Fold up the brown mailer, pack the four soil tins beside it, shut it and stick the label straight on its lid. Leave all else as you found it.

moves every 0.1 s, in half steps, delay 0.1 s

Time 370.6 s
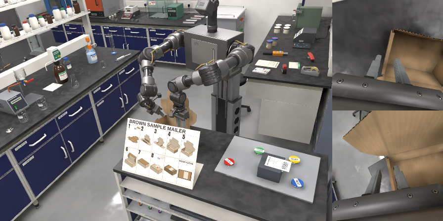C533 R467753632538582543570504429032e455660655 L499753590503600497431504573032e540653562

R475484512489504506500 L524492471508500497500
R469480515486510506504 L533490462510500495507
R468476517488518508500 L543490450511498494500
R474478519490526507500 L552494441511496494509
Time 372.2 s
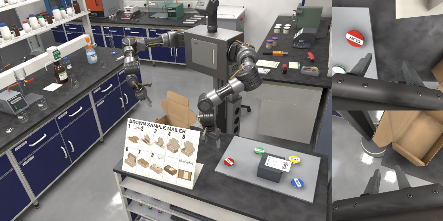C533 R450741646544590501503500400036e422656702 L541754546514598515426500567074e582652542

R495488517497530494500 L562518445500496500500
R499490518497530494500 L562520448500496500500
R503488517495532493500 L555516453500496500497
R505488515495532490500 L547514461e535518497
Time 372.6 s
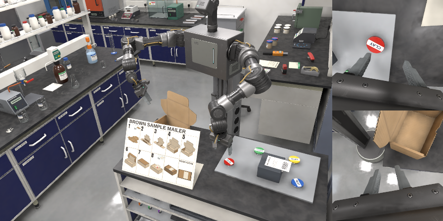C533 R450739650546588490481498402036e419658715 L554758535513598516424500565079e592655540

R508488518495530490500 L533510473e527518498
R511490518494528489500 L523506481499498499500
R512490517494528486500 L510502490
R513492518494528486500
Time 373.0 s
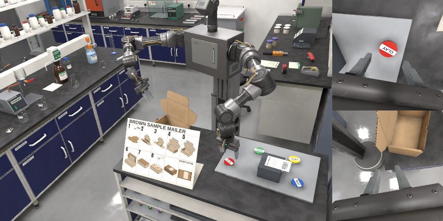C533 R452736653548584476460497408036e418661729 L560760529513598516423500564076e597658540

R513492518494528486500
R515492516491528486500 L500500500
R515490516491528486500
R513490515492528488500
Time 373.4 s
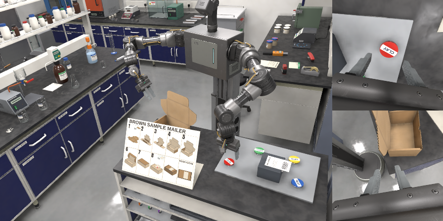C533 R455735657550578462442497419036e418665743 L560760529514598516423501564076e597658540

R512492514495526487500
R510492512495522490500
R507494510495516493500
R505496507497510494500
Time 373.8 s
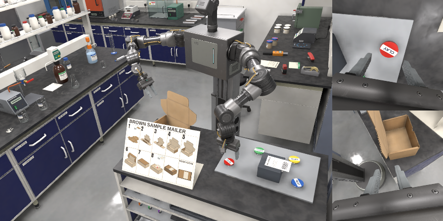C533 R457733660548572450428499430036e421668754 L560760529514598516423501564076e597658540

hold
hold
hold
hold
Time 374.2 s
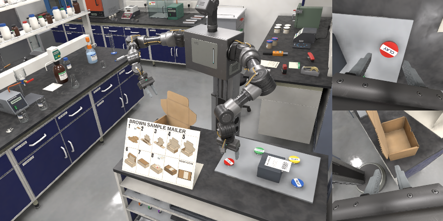C533 R457732660548571448426500432036e422669757 L561760529514598516423501564076e597658540

L500506500
L500512500
L499520501
L500528500500500500503
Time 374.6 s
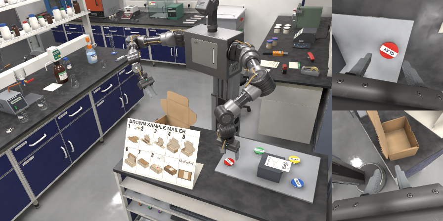C533 R457732660548571448427500432036e422669757 L560762529513598516423500564076e597659540

L500536500
L500540500
L500538500499500501495
L501532499
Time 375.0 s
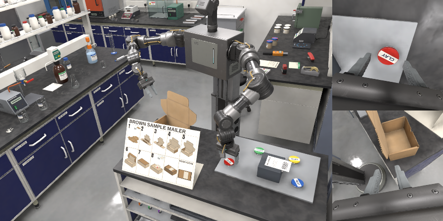C533 R457732660548571448427500432036e422669757 L560769529514598516423500564079e595664540

L500524500
L500516500
hold
L500502500
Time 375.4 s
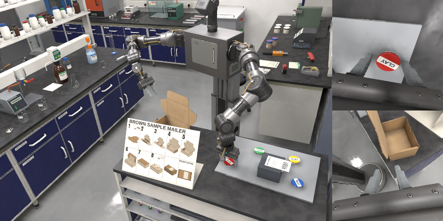C533 R457732660548571448427500432036e422669757 L560774529513598515423500564074e594667540

hold
L501500501500500500496
hold
L500500500
L500500500500500500496
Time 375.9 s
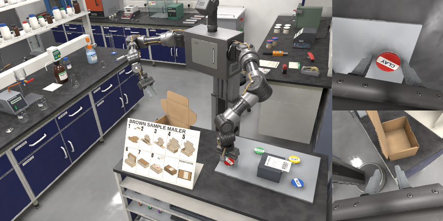C533 R457732660548571448427500432036e422669757 L560774529513598515423500564070e594667540

hold
L500500500500500500496
hold
L500500500500500500496
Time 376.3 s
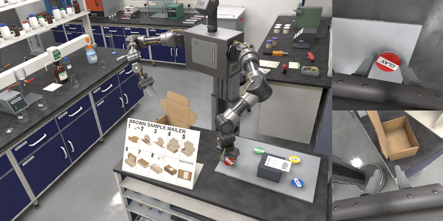C533 R457732660548571448427500432036e422669757 L560774529513598515423500564062e594667540

hold
L500500500500500500496
hold
L500500500500500500496
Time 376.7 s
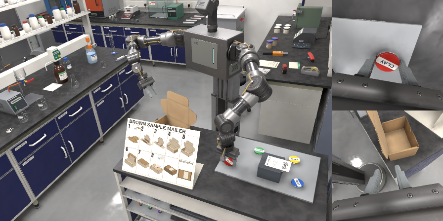C533 R457732660548571448427500432036e422669757 L560774529513598515423500564055e594667540

hold
L500500500500500500496
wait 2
L500488500
L500476500
L499458501
L496448507
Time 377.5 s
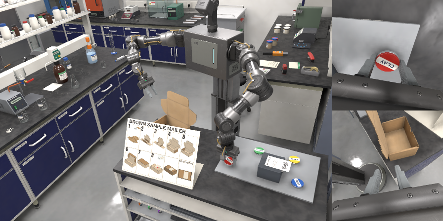C533 R457733660548571448427500432036e422669757 L560771529513598515423500564055e595666540

L478446523501502499500
L459450541501504499500
L445458553
L443466556500504500500
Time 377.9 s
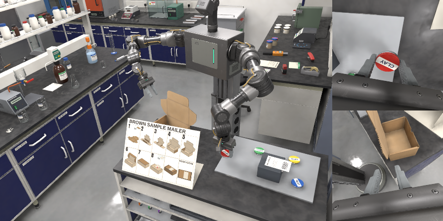C533 R457732660548571448427500432036e422669757 L555760535513598515424500565055e595660540

L444472557500504500500
L443474559500504500500
L443476559501504499500
L441480560
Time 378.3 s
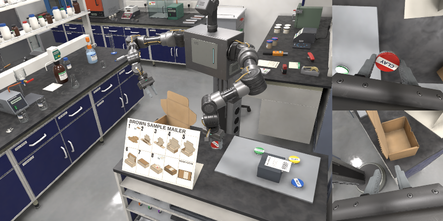C533 R457732660548571448427500432036e422669757 L543754547514598514426501567055e588657541

L439484563501502501500
L439486563501502501500e440482515
L439490563500504500500e430476520
L440492562e430486522
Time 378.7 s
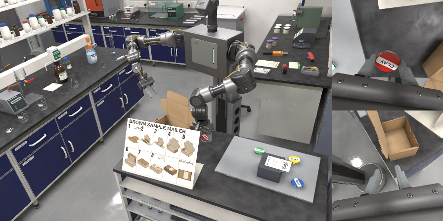C533 R457732660548571448427500432036e422669757 L530751559514598515427500568055e576656543

L442496563e436500522
L440494562e439502525
L442498563501502501500e439506528
L440500565e437506529
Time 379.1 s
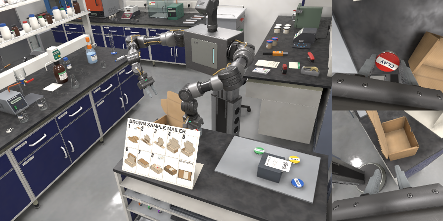C533 R457733660548571448427500432036e422669757 L518751572515598514428501569055e562654548

L440498565
L442502563
L442500563500502500500
L443500562
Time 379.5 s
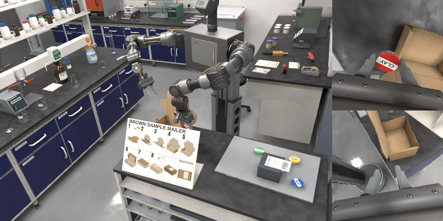C533 R457733660548571448427500432036e422668757 L506751586514598514428500570055e549655555

L442500563
L442500563
L443500564
L443502564
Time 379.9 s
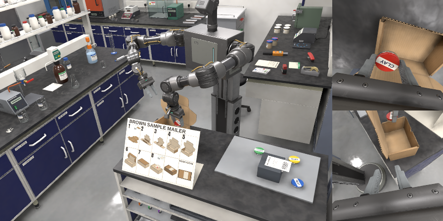C533 R457732660548571448427500432036e422668757 L494751599515598514429501570055e536657565

L442504566500502500500
L444510566
L453522565
L466536561
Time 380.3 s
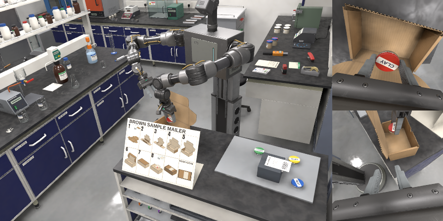C533 R457733660548571448427500432036e422668757 L482752613516598514429501571055e524660578

L479556549
L491570533
L501572517
L502562507500500503500
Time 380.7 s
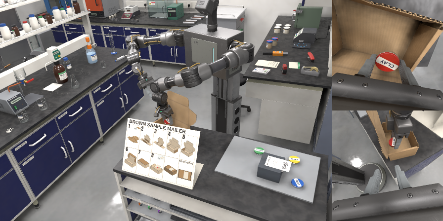C533 R457732660548571448427500432036e422668757 L478764622516598514429501571055e518668589

L504546501
L503530500
L501514499
hold
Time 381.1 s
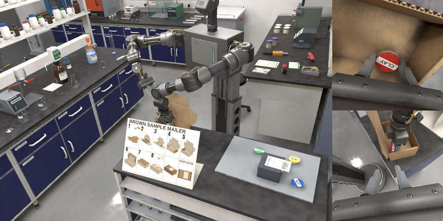C533 R457732660548571448427500432036e422668757 L479773622514598514429500571055e518675591

L500500500
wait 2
L501502501
L501504501
L500506500
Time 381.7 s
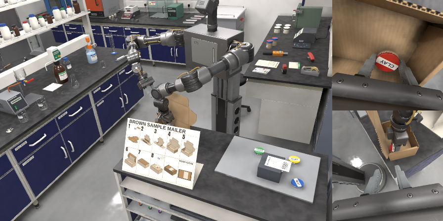C533 R457732660548571448427500432036e422668757 L479774622514598514429500571055e518676591

L500506500
L500506500
L500506500
L500506500
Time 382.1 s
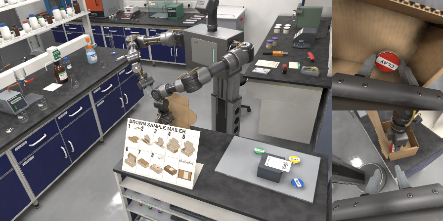C533 R457733660548571448427500432036e422668757 L479775622514598514429500571055e518677592

L501506501
L500504500
L500500500
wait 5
L500500500500500500514
L500500500500500500511
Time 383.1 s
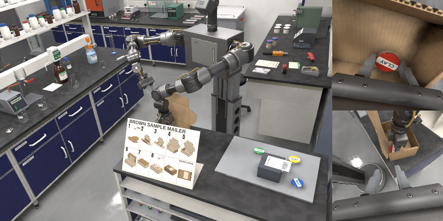C533 R457732660548571448427500432036e422668757 L479776622514598514429500571055e518677592

hold
hold
hold
L503498500
L503496500
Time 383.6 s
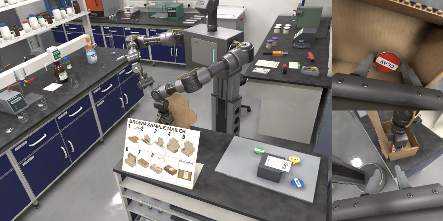C533 R457732660548571448427500432036e422668757 L478776622514598514429500571066e518677592

L500496500
hold
hold
hold
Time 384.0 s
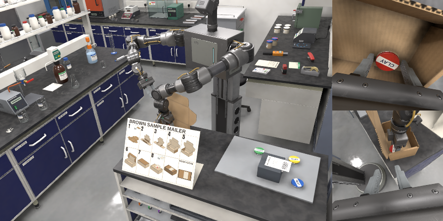C533 R457732660548571448427500432036e422668757 L479775622514598514429500571066e518677592

L500488500
L499476499
L497458497
L497444494
L498428487
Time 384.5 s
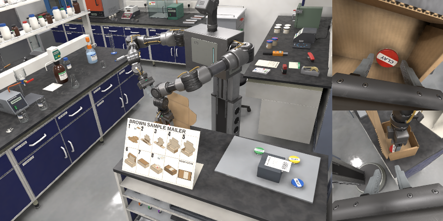C533 R457732660548571448427500432036e422668757 L478771622514598514429500571066e518674590

L503422476
L515430460501500499500e518434463
L529448445501498499505e529442451
L544468437501496499500e541462438
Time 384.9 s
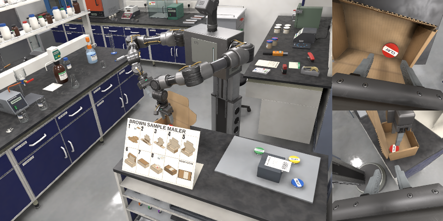C533 R457732660548571448427500432036e422668757 L479756617514598514429500571066e520663584

L557482436501494499503
L563492435500494500500
L563494435500494500500
L564498437500494500500
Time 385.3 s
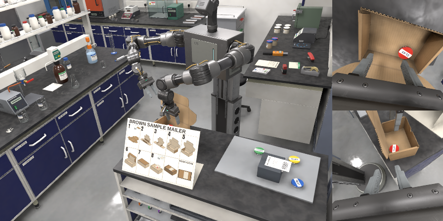C533 R457732660548571448427500432036e422669757 L489751604514598515427500568069e530657571

L564498437501494499500
L564500437500492497500
L563500438499492499504
L563500438500494500500
